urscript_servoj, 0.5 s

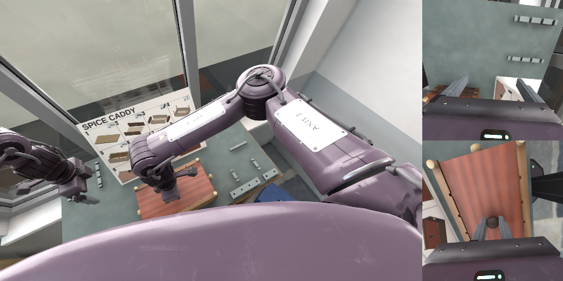R joints 85 -10 -109 96 -73 -7 95, 291 106 108, 1 -1 -100, -98 -19 0, 26. L joints 70 88 -86 120 -76 -9 50, 340 386 150, 0 0 -100, 94 33 0, 110. Torso joints 835. Base. Camera 123 -7 711, 52 -8 -85, -15 -99 0
servoj([1.4779, -0.1727, -1.9073, 1.6784, -1.2733, -0.1308, 1.6573]) # right
rq_move(194) # right
servoj([1.2197, 1.5413, -1.5071, 2.0867, -1.3195, -0.1507, 0.8662]) # left
rq_move(0) # left
set_torso([0.835])
set_base([0.000, 0.000, 0.0000])

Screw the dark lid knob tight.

servoj([1.4344, -0.1513, -1.8707, 1.6658, -1.3104, -0.1515, 2.7282]) # right
rq_move(254) # right
servoj([1.2190, 1.5403, -1.5080, 2.0859, -1.3185, -0.1516, 0.8661]) # left
set_base([0.000, 0.000, -0.0002])
